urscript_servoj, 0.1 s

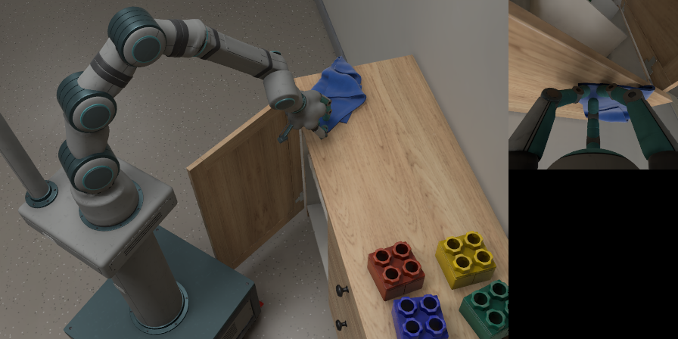R joints 24 18 26 92 25 15 -96, 602 -295 823, 50 -11 -86, 59 77 25, 15, tips 0 -17 178, 14 9 178, -16 9 178. Camera -405 -928 2152, 45 42 -79, 57 -81 -11
servoj([0.4220, 0.3115, 0.4494, 1.6117, 0.4377, 0.2607, -1.6736])
rq_move(234)
set_thumb([0.000, -0.017, 0.178])
set_index([0.014, 0.009, 0.178])
set_middle([-0.016, 0.009, 0.178])

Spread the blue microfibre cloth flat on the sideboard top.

servoj([0.4186, 0.3213, 0.4507, 1.6058, 0.4375, 0.2589, -1.6689])
rq_move(230)
set_thumb([0.000, -0.020, 0.180])
set_index([0.017, 0.008, 0.179])
set_middle([-0.017, 0.010, 0.178])
